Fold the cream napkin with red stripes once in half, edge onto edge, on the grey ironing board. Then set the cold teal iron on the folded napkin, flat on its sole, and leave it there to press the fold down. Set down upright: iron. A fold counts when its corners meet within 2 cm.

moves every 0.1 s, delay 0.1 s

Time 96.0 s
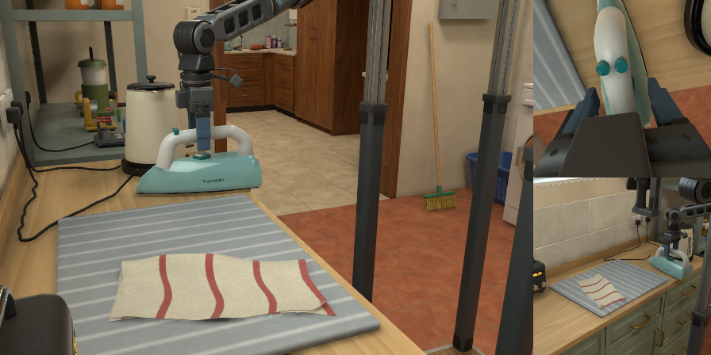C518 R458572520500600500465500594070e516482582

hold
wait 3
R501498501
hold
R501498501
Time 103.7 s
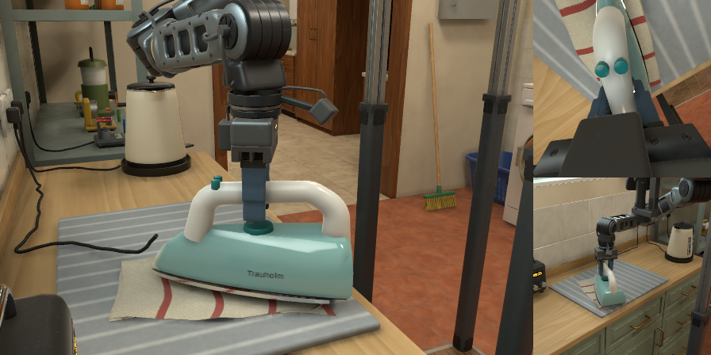C518 R493566405500600500509500600034e449512483

R503498499
R503498499
R503498499
hold
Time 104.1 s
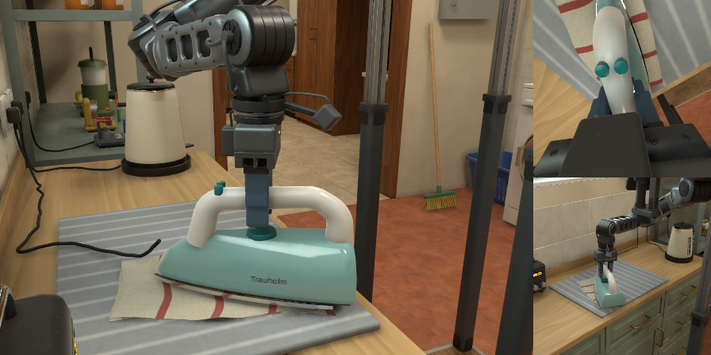C518 R494567404500600500509500600034e450513482

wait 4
R501496500
R501497500
R501497500
R501497501
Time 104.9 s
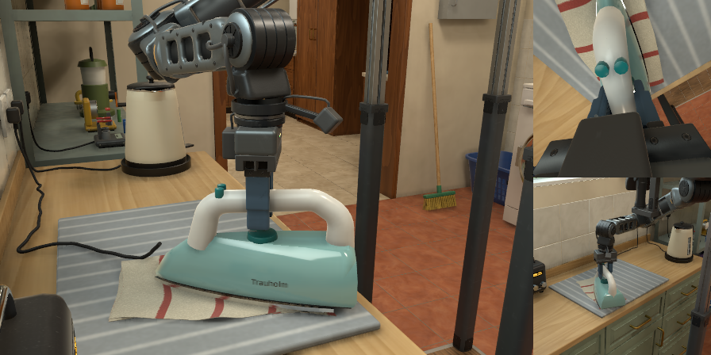C518 R495568404500600500509500600034e450513482

R501497501
R501498501
R501499500
R501495501
hold
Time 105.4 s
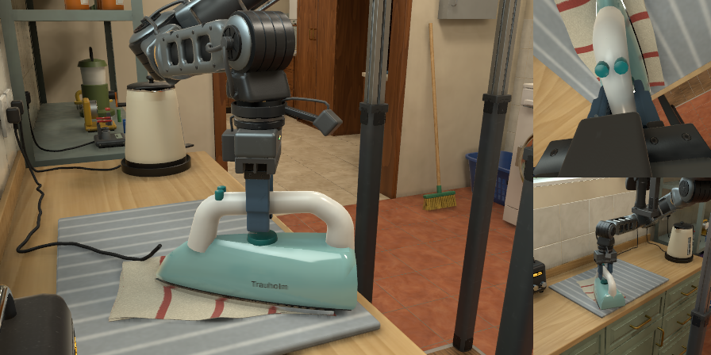C518 R495569404500600500509500600034e450514482

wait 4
R501496500
R501497500
hold
hold
R501497501
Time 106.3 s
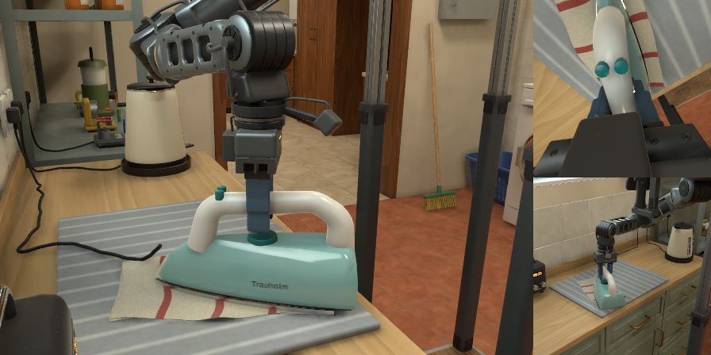C518 R495569404500600500509500600034e450514482

R501495501
hold
R501495500
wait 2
R501499501500500500536
hold
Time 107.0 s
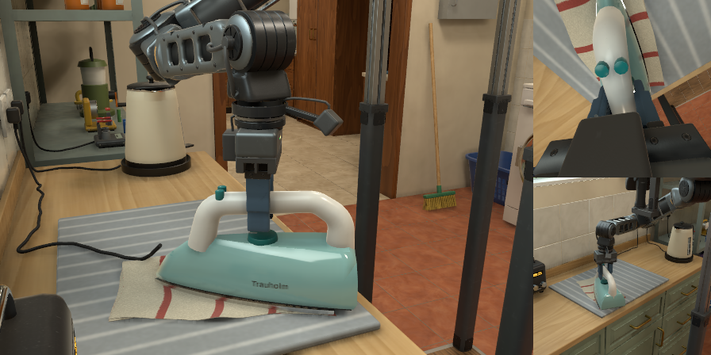C518 R495569404500600500509500600034e450514482

hold
hold
hold
hold
hold
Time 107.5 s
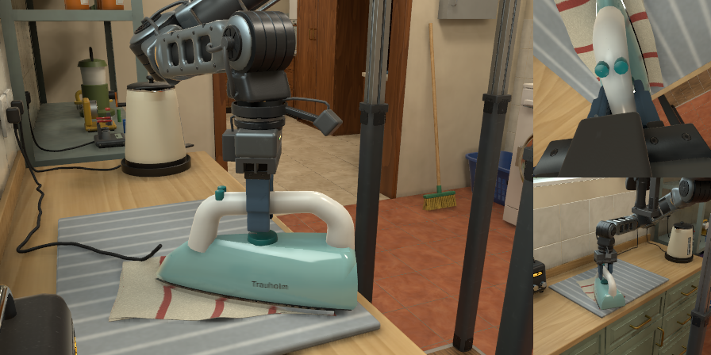C518 R495569404500600500509500600038e450514482

hold
R500498500
hold
hold
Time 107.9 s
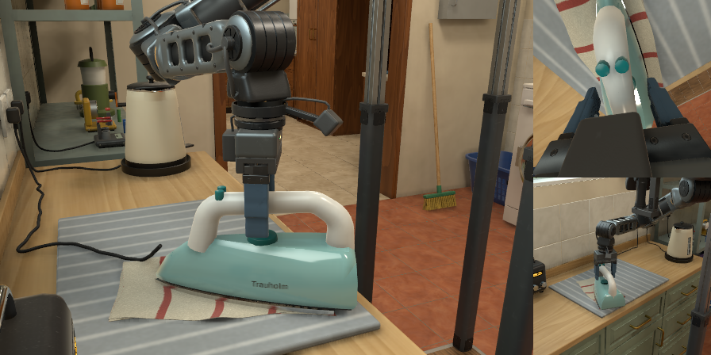C518 R495569404500600501509499600070e450514482

hold
R501494501
R501487501
R501476500e494490496
R502465500e486475490
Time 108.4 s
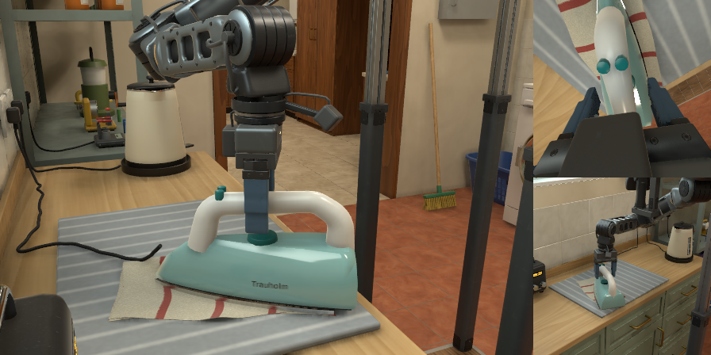C518 R495566404500600500509500600070e450513482

R504457499e481462484
R505454497e479453480
R507455496e485459479
R508458495e490467481
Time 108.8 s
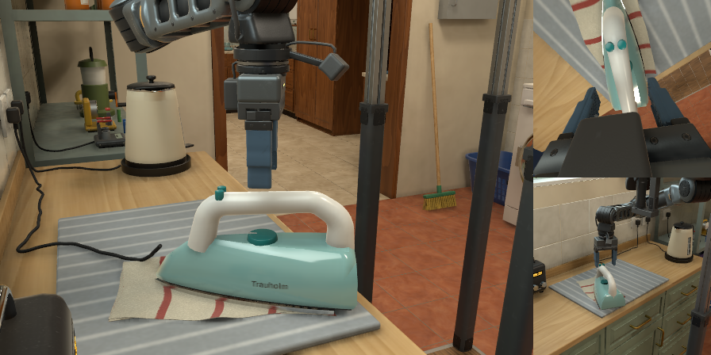C518 R496550403500600500509500600070e443499475

R508464495e492465482
R507474496e493469486
R505483498e497482491
Re499493497
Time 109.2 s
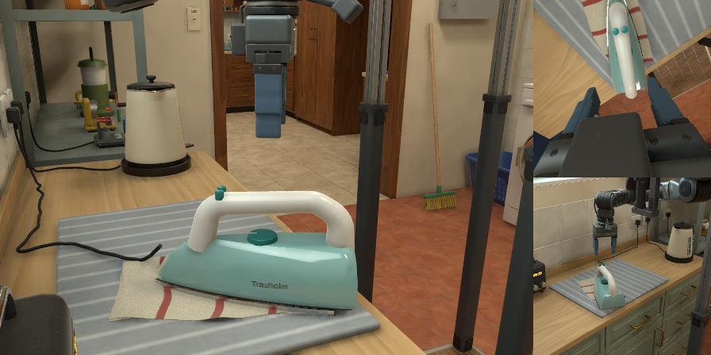C518 R498535400500600500509500600070e439484468

hold
hold
hold
hold
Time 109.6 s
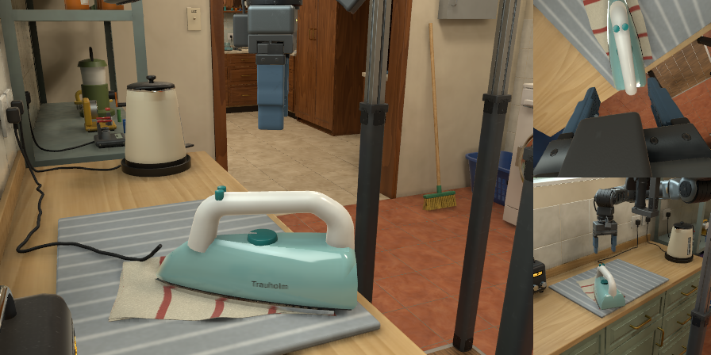C518 R499533400500600501509499600070e439482467

hold
hold
hold
hold
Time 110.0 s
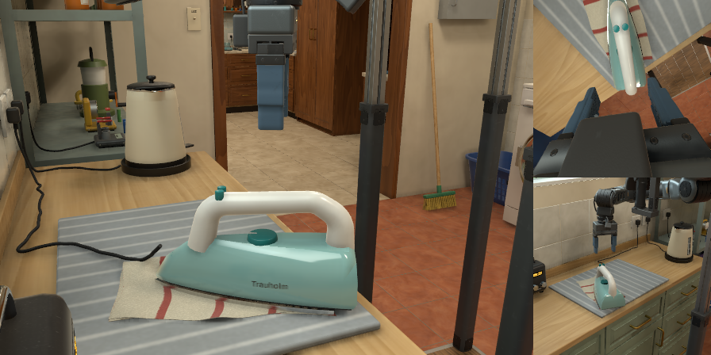C518 R499533400500600501509499600070e439482467

hold
hold
hold
hold
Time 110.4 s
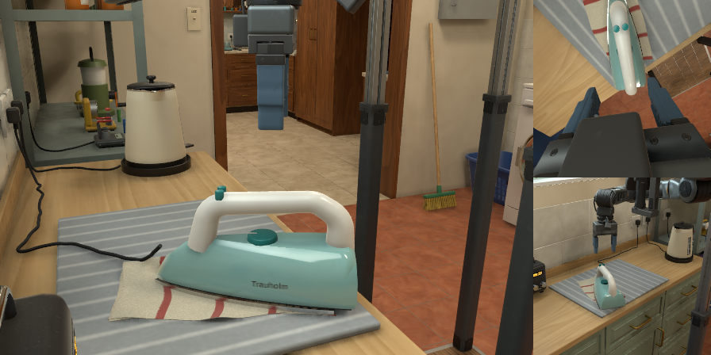C518 R499533400500600501509499600070e439482467

done
